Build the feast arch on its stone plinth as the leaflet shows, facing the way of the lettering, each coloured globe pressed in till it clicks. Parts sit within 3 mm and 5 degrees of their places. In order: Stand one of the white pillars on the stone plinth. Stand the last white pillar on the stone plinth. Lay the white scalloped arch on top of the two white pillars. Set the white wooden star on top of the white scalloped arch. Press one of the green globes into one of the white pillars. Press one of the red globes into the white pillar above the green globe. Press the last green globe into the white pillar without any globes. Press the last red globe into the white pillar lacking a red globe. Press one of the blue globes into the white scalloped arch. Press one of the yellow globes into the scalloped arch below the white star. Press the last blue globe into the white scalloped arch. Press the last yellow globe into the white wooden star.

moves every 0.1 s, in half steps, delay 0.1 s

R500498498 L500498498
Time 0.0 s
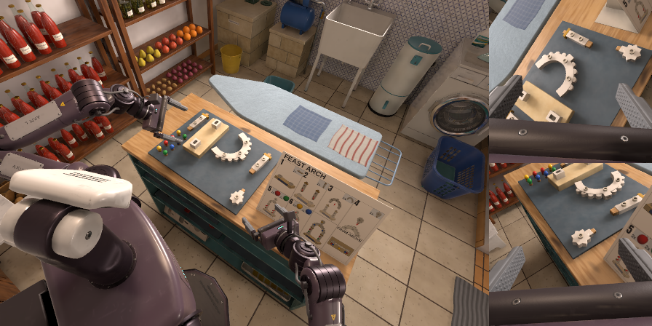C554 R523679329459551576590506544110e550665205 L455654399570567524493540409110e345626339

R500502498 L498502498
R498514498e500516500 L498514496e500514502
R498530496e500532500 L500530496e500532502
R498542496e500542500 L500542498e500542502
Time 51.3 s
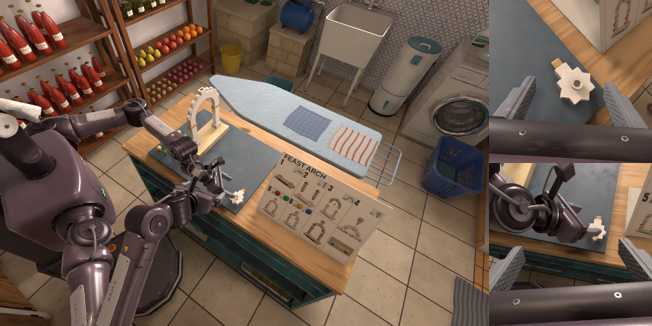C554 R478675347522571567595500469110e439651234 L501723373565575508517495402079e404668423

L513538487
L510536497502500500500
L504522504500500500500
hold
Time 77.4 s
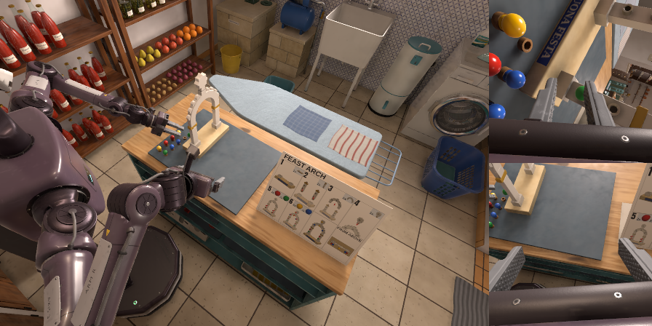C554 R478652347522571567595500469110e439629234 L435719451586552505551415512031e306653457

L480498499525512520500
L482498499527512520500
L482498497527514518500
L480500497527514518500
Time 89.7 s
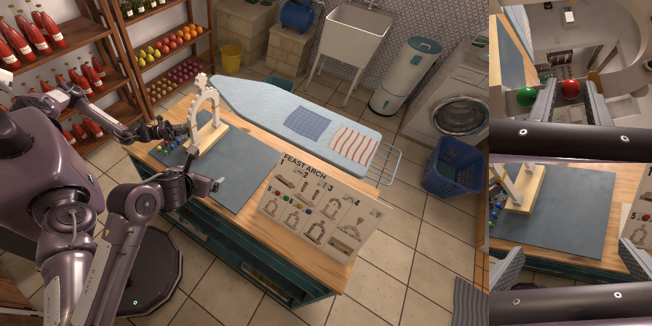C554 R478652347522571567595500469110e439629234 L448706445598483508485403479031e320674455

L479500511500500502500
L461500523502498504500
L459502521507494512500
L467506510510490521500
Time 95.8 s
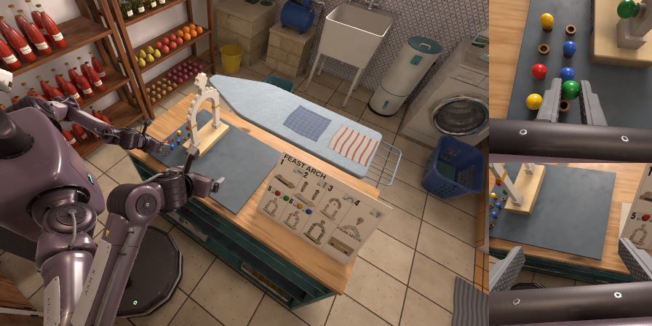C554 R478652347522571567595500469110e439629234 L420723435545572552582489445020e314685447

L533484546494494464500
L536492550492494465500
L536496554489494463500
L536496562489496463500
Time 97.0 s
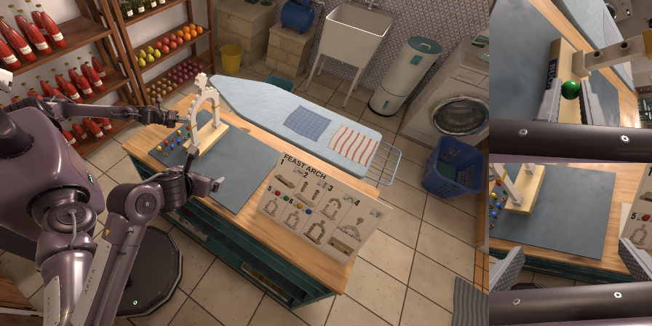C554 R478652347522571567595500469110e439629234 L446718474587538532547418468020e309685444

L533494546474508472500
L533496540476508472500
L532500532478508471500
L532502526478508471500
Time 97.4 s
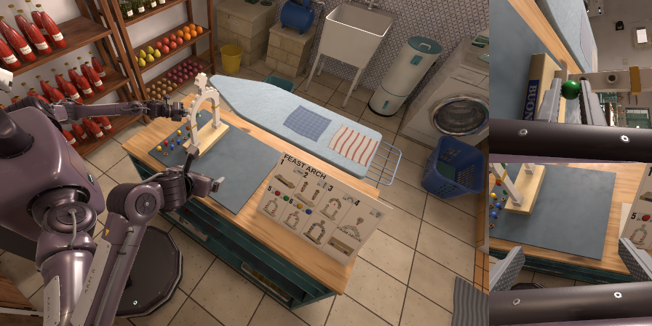C554 R478652347522571567595500469110e439629234 L453717483595525521529406480020e315689443

L531504518478508471500
L531502510478508471500
L532500500482506475500
L534500492489504481500
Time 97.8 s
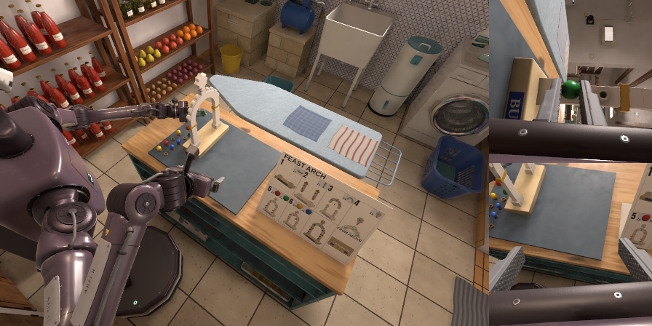C554 R478652347522571567595500469110e439629234 L462718486599505512505400497020e328696440

L535498482493502488500
L533498478
L519498485
hold
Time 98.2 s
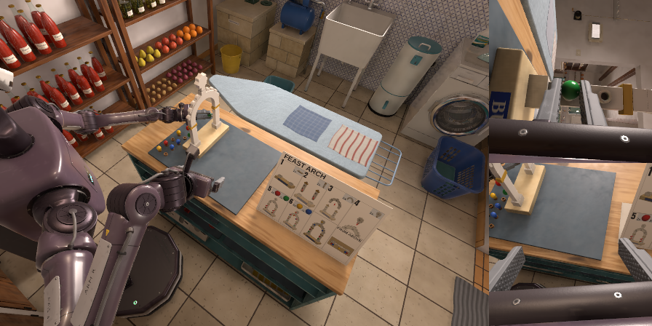C554 R478652347522571567595500469110e439629234 L468718483599500511500400500020e333698438

hold
hold
hold
L502500498500498500500
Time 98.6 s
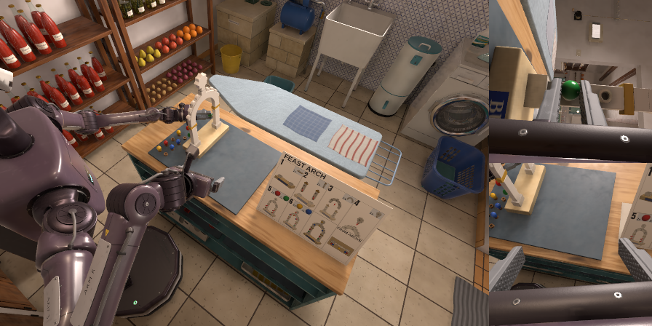C554 R478652347522571567595500469110e439629234 L469718483599500511500400500020e334698438

L506500494
L507498491
L506496494
L506498494
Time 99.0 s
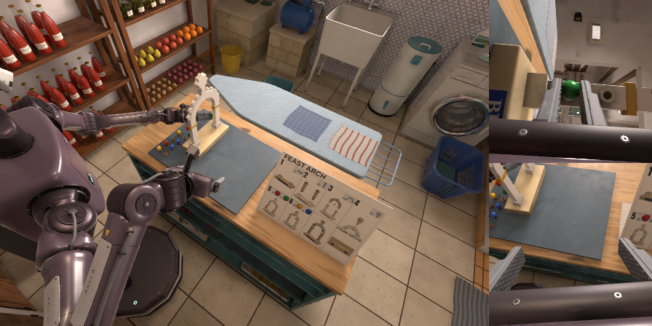C554 R478652347522571567595500469110e439629234 L470718481599500512500400500020e335699438

L506498496
L504498496502500502500
L504498496504500504500
L504498494502500504500
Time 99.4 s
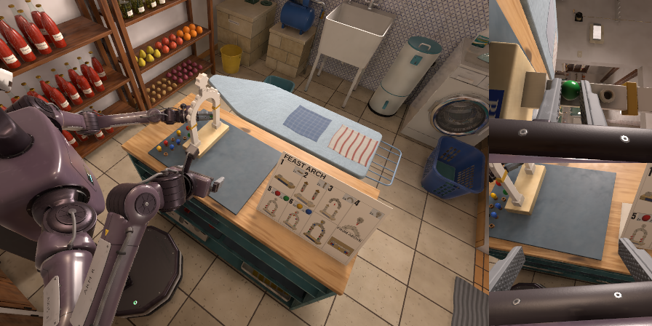C554 R478652347522571567595500469110e439629234 L471718481599501512502400498020e336699438

L506500494
hold
hold
hold
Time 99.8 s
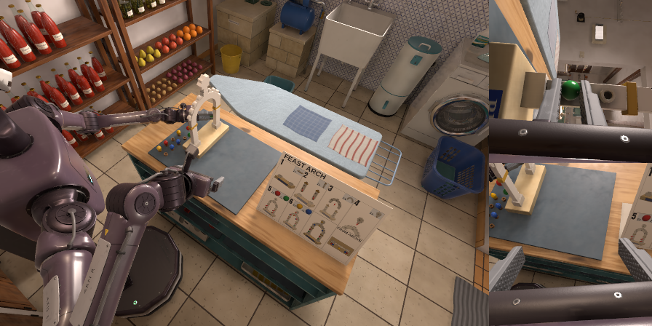C554 R477651347522571567595500469110e439629234 L471718481599502512502400498020e336698438

hold
L500502498498500496500
L494502500495500492500
L494502500495502492500
L496500498496502494500
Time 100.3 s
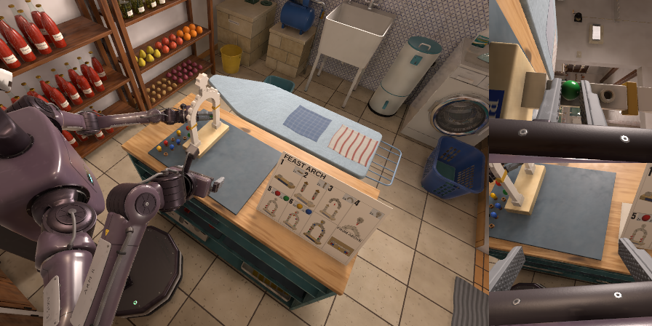C554 R478652347522571567595500469110e439629234 L471718481599499512499400500020e336699437

L498500498
hold
hold
hold
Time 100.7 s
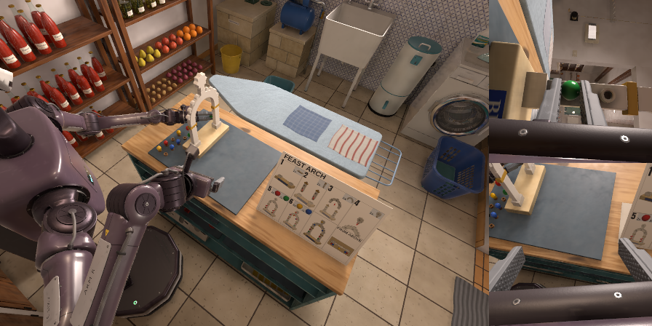C554 R478652347522571567595500469110e439629234 L471718481599497512497400501020e336699437

L500498498500500502500
L500498496502500504500
L500498496502500504500
L500498496502500502514
L500498498502500502511
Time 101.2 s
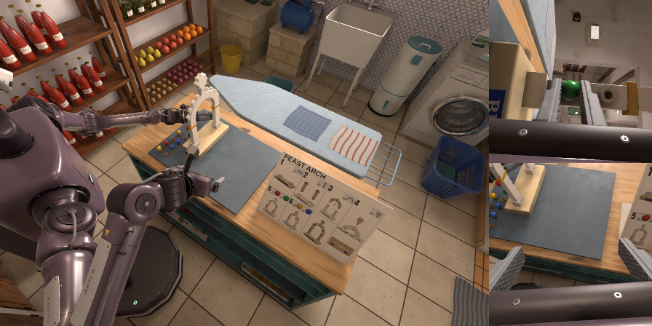C554 R478652347522571567595500469110e439629234 L471718481599500512500400500020e335699437

L500498498500500500500
hold
hold
hold
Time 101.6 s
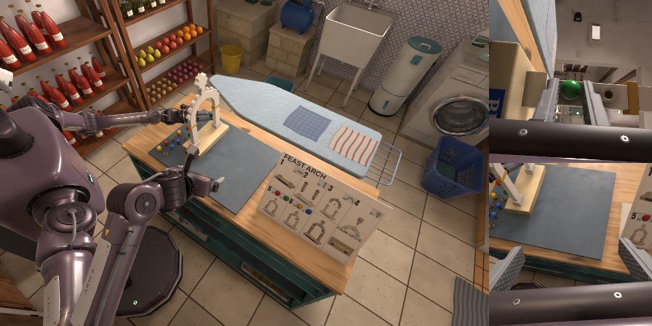C554 R478652347522571567595500469110e439629234 L471718481599500512500400500032e336699437

hold
hold
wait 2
L496498500
hold
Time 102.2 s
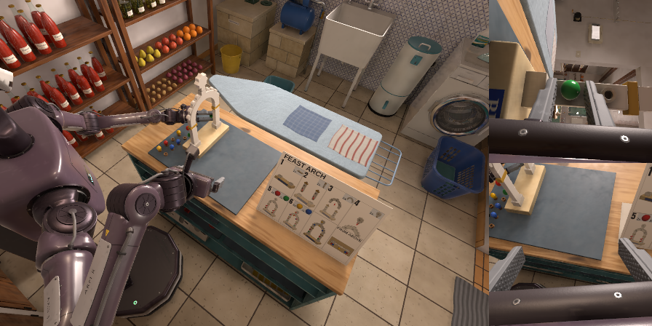C554 R478652347522571567595500469110e439629234 L471718481599500512500400500031e336699437

hold
hold
L479498511500500502500
L459498523502500504500
L453496521509498511500
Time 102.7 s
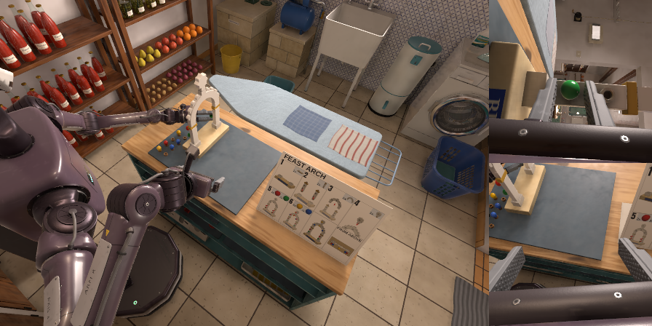C554 R478652347522571567595500469110e439629234 L468718483599501512501400500031e332698439

L455496509515498519500
L458496499520498525500
L459496491522496527500
L459496483522496529500
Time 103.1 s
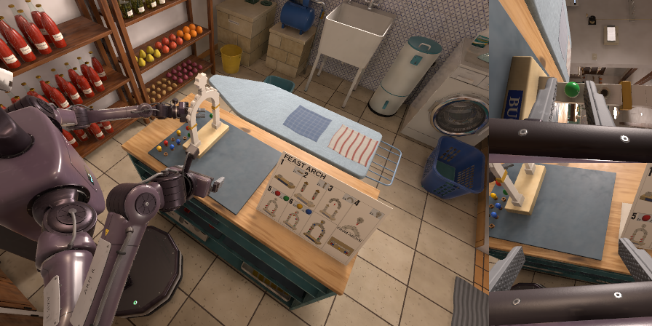C554 R478652347522571567595500469110e439629234 L458718485598515515517402488031e321692443

L456498475522496529500
L456498469524496526500e458474505
L455500465524496526500
L455502459524494526500
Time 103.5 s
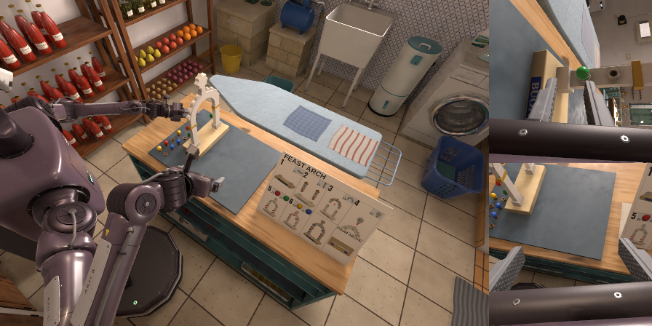C554 R478652347522571567595500469110e439629234 L450717480593530521535410474031e313687444

L455504455524494526500
L456506451524496526500
L456506449524496526500
L454506447522496529500
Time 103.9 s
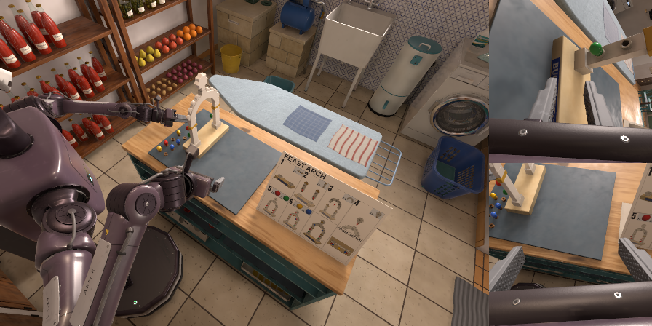C554 R478652347522571567595500469110e439628234 L441718470584544532554426460031e305680445

L454506449522498529500
L454506449522498529500
L454504449520498531500
L453502453518498531500
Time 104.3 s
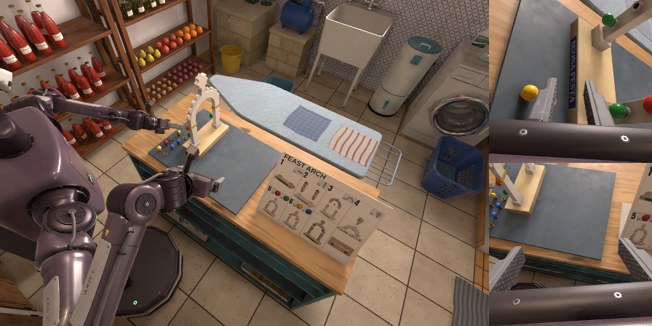C554 R478652347522571567595500469110e439629234 L429720457571556543570450450031e302676446

L455502455516498531500
L455504459514500533500
L459502463512502535500
L462504469510502533500
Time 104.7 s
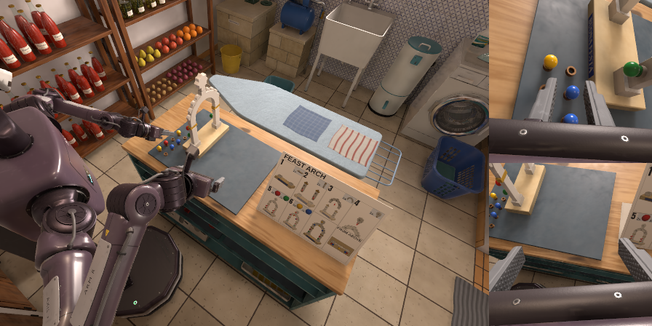C554 R478652347522571567595500469110e439629234 L421721449557565550579472446031e302677446

L464508478506502534500
L471516488502502530500
L477524494500502524500
L492530503
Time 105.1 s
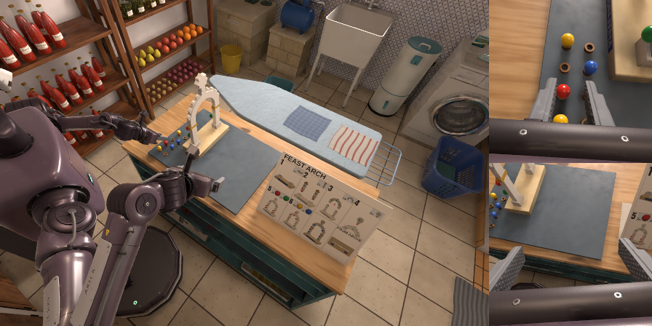C554 R478652347522571567595500469110e439629234 L413723443540575552582497443031e305699425

L501536510500500504500
L501524510
hold
L498500498
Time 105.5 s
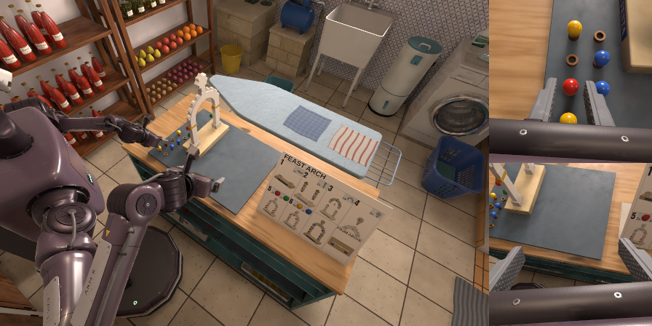C554 R478652347522571567595500469110e439629234 L413729445537577553582500442031e306695431

hold
hold
hold
L500500500
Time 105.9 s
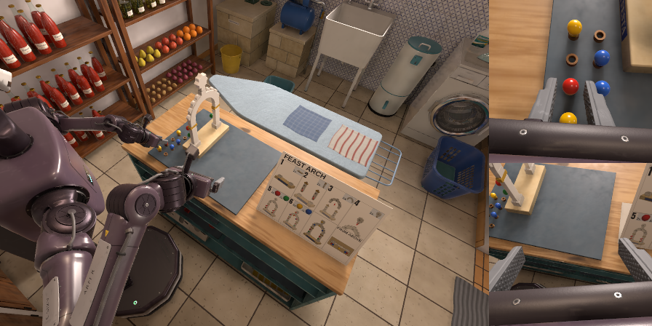C554 R478652347522571567595500469110e439629234 L413729445537577553582500442031e306695431

L500500500
hold
hold
L502510502
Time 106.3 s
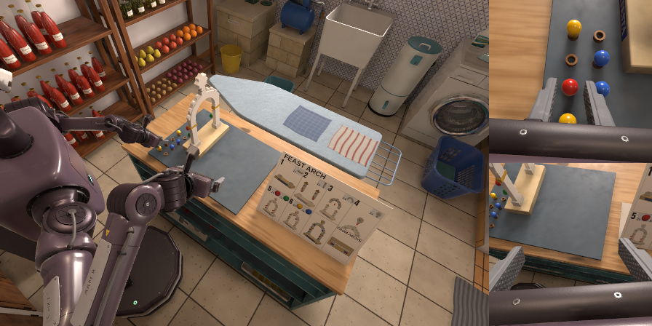C554 R478652347522571567595500469110e439629234 L413729445537577552582500442031e306695431

L504520506
L503522508
L500518506
L500516504
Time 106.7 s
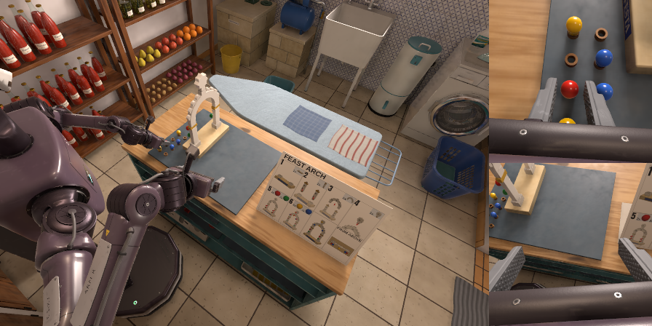C554 R478652347522571567595500469110e439629234 L414733446537577553582500442031e308691438

L500514504
hold
hold
L498500498
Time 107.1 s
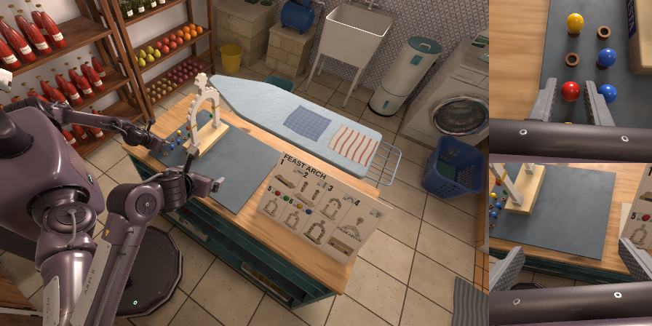C554 R478652347522571567595500469110e439629234 L415735447537577552582500442031e308689440

L498500498500500500469
hold
hold
hold
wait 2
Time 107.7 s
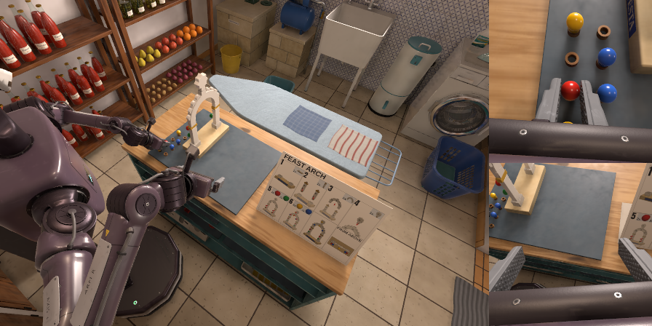C554 R478652347522571567595500469110e439629234 L414735447537577553582500442020e308689440

L498498500
L498490498
L498480498
L498472500
L498468500
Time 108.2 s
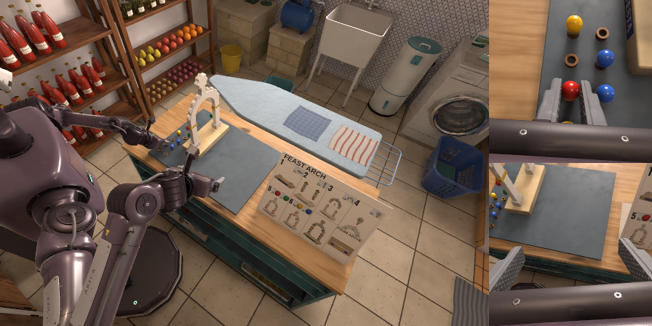C554 R478652347522571567595500469110e439629234 L415733446537577552582500442020e308691437

L498466500
L500468502
L498480502
hold
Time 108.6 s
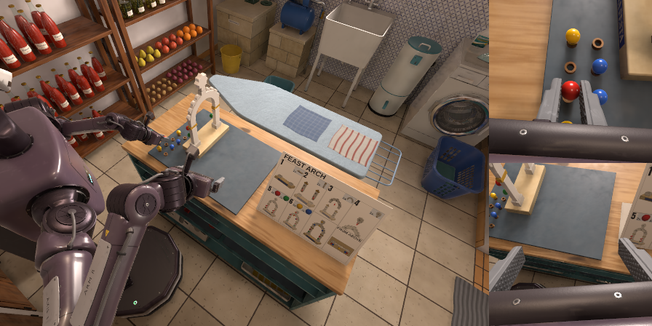C554 R478652347522571567595500469110e439629234 L415726447537577552582500442020e309701424

hold
hold
L511496509495498492500
L525492520489496485500
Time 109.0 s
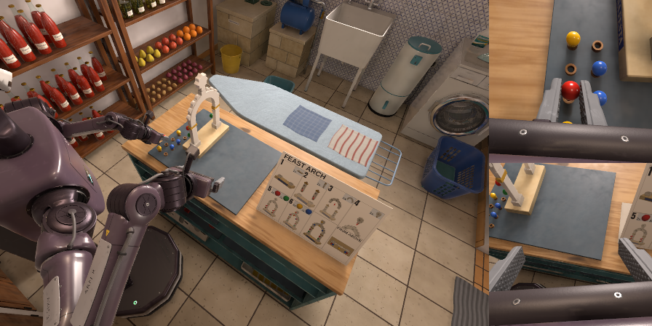C554 R478652347522571567595500469110e439629234 L415726447538577552582499442020e309702424

L534490530484496477500
L541488535484496471500e518524467
L545486539484496469500e524522468
L545484539482496467500e532522472
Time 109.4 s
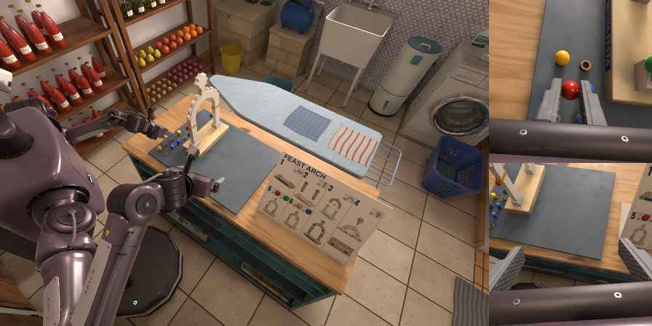C554 R478652347522571567595500469110e439629234 L423724454550574545581478446020e314708415

L543482541482496467500e535518480
L541482541482496467500e537514485
L541482541482496467500e537512489
L541482541482498467500
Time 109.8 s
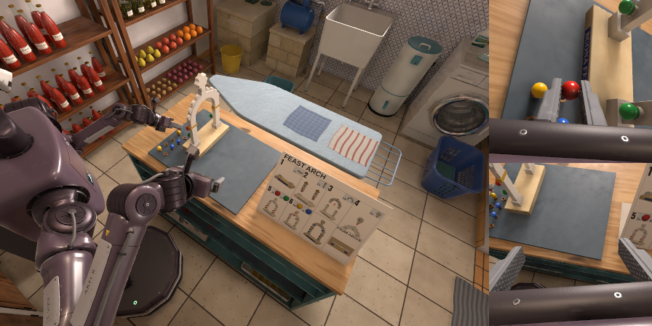C554 R478652347522571567595500469110e439629234 L434720463566566536574451454020e323712411

L539482541480498467500
L537482540480500469500
L535480538480500469500
L533480538480500469500
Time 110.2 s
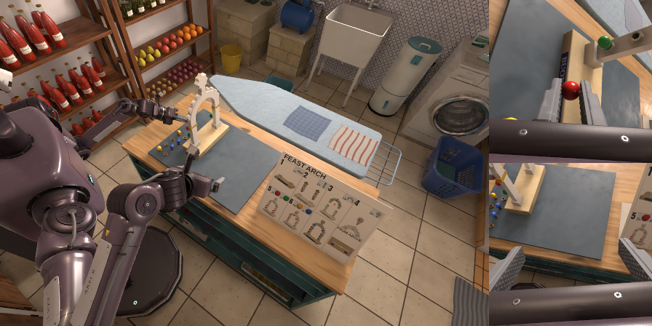C554 R478652347522571567595500469110e439629234 L443717472580553528560428464020e331712412

L533480536480500469500e543500507
L532480534480502469500e545498507
L532480532480502469500
L532480528480502469500
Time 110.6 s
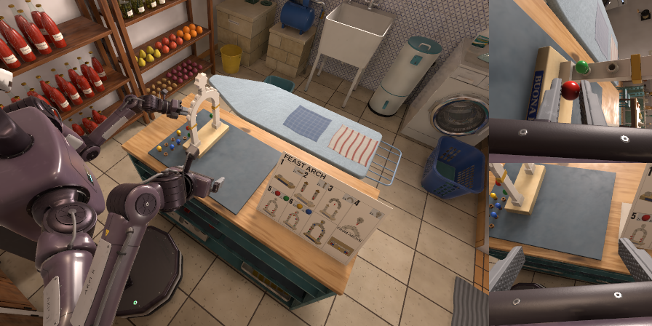C554 R478652347522571567595500469110e439628234 L451712480591537520541412476020e340712415

L530482524482502467500
L529482520482502467500
L527482514482502469500
L529482508482502471500
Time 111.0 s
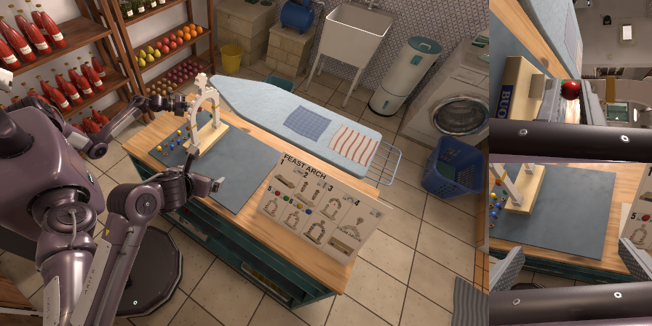C554 R478652347522571567595500469110e439628234 L458709486598516514517402490020e347710417

L528486500486502475500
L530490494489500481500
L531494484493500490500
L531498478
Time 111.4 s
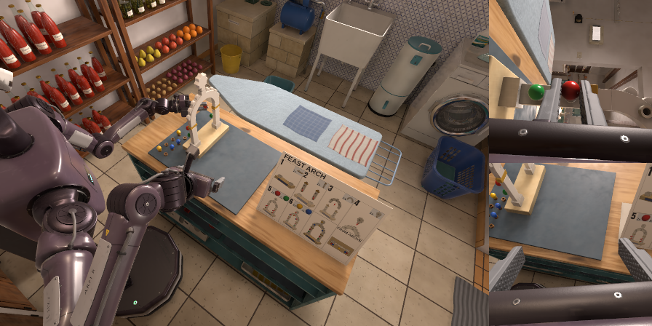C554 R478652347522571567595500469110e438628233 L465706485599500512500400500020e353710416

L517496487e518498493
L504498494
hold
hold
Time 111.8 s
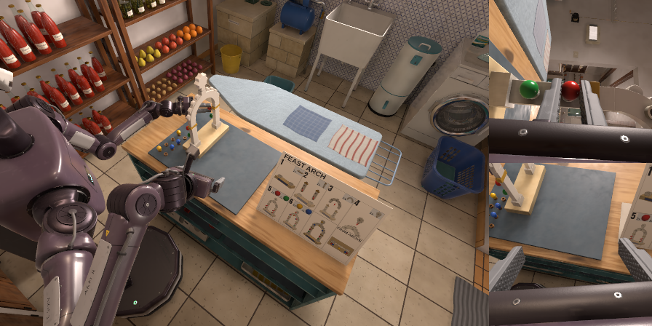C554 R478652347522571567595500469110e438628233 L469706483599500512500400500020e355710414

hold
L498498500
L500498498
L502498496500504500500
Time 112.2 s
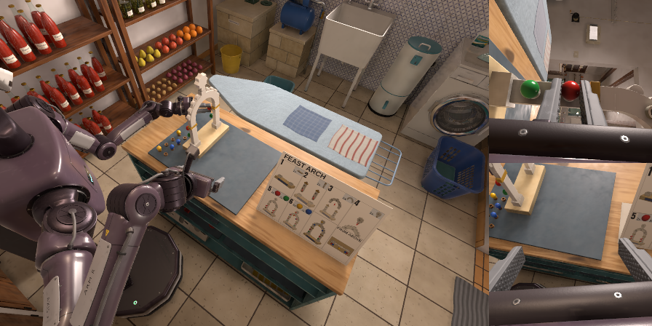C554 R478652347522571567595500469110e438628233 L469706483599500512500400500020e355710414

L504496496
L506498496
L506500494
L506498494
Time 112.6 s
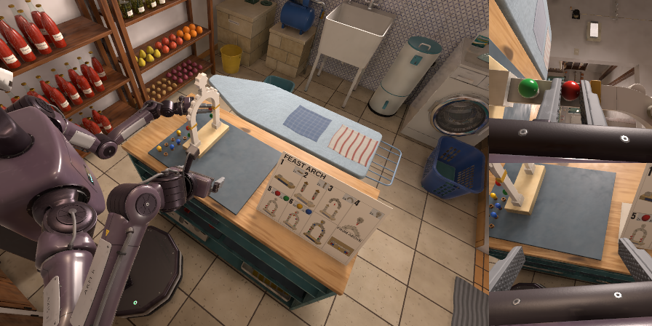C554 R478652347522571567595500469110e438628233 L471706482599500510500400500020e356709415

L504496496502500500500
L502498496504500502500
L502498498502500504500
L502498496502500506500
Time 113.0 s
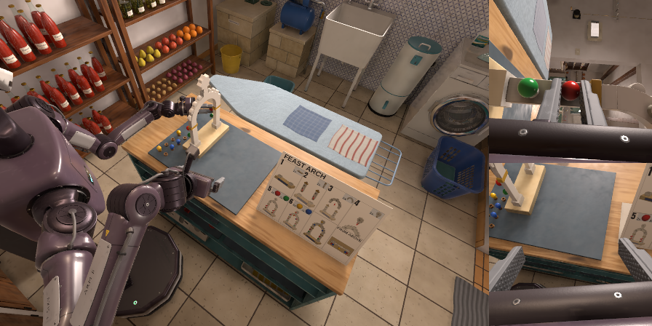C554 R478652347522571567595500469110e438628234 L472706481599502510502400498020e356709415

L504498496
L504498496
L504498496500502500500
hold
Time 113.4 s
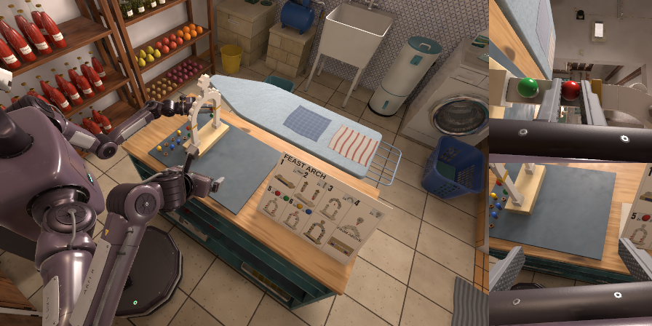C554 R478652347522571567595500469110e439628234 L472706481599504511504400497020e356709415

hold
hold
L498500498498500498500
L494500500498500494500
L494500502496500494500
